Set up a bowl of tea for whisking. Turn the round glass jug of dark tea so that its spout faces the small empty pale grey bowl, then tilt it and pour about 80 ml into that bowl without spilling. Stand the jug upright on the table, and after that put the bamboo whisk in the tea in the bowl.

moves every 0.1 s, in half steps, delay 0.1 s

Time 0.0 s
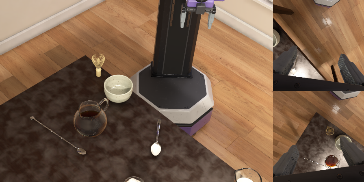C547 R459753621500600500600500500094e517692682 L569770595500600500600500500094e622703659

hold
R500502497501502502500
R498512484504506505500e496504488
R497532458507514513500e492508469
R495556425509522523500e484516447
R499584392508530531500e481526425
R508608361501534539500e476540409
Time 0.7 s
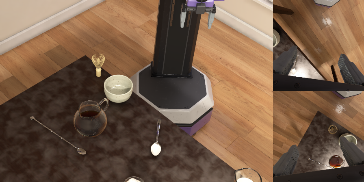C547 R459757616494600504600507493094e516693677 L569769596500600500600500500094e622703659

R525632339489536540500e473552398
R543650324476536535500e473566394
R567662319463534524500e470576396
R587664326452532512500e471582405
R603656342447530499500e473582418
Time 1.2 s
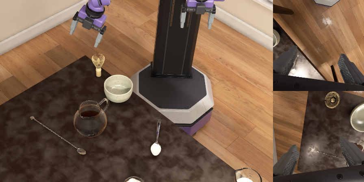C547 R464785582469595502589530465094e510705655 L569770595500600500600500500094e622703660

R608638366448528486500e475576434
R601614390453526480500e477568448
R582586419462522478500e480556462
R557556446473514483500e486538478
R532528472e493518490
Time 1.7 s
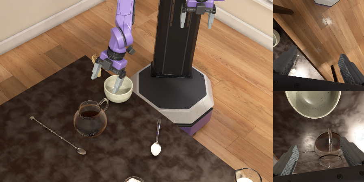C547 R485814553473593477580508440094e505722640 L569770595500600500600500500094e622703659

R515508489492502496500e496504498
hold
R501500502 L501500502
hold
R500500500500500500460
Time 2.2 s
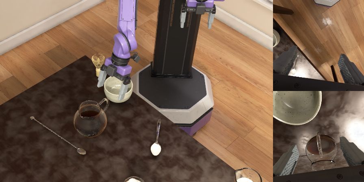C547 R489818550476593471578500437094e504725638 L569770595500600500600500500094e622703659

R498510497500500500460
R494524492500502500460
R488546487500504500487
R483562480500506500500
R482570478
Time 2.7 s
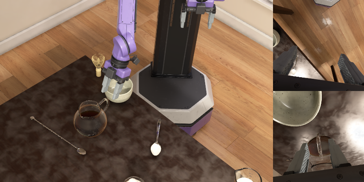C547 R488822549476593471577500436045e504728637 L569770596500600500600500500094e622703659

R483568480
R486558483
R487550485
R489538488
R491528491
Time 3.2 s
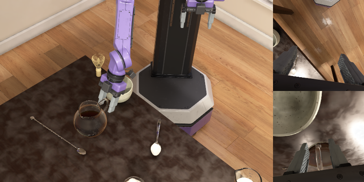C547 R485835544476593472576500435045e503740631 L569770595500600500600500500094e622703660

R495516494
hold
hold
hold
R501500502500500500460
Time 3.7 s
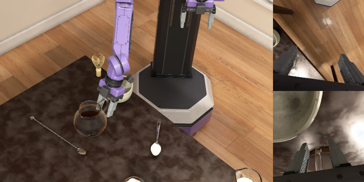C547 R484839543476593472576500435045e503744630 L569770595500600500600500500094e622703659

R501500502500500500460
R500498500500500500466
R500498500
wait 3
R500494500
R500490500
R500480500
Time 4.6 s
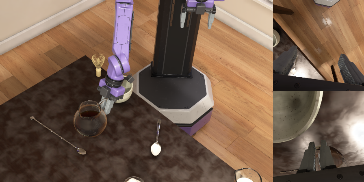C547 R484839543476593472576500435013e503744630 L569770595500600500600500500094e622703659

R501472502
R501466502
R499464498
R502468499
R502476499
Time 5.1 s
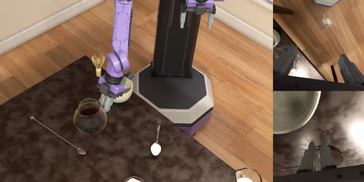C547 R484835543477593473576500435013e502741631 L569770595500600500600500500094e622703659

hold
hold
R500494500495500504500
hold
hold
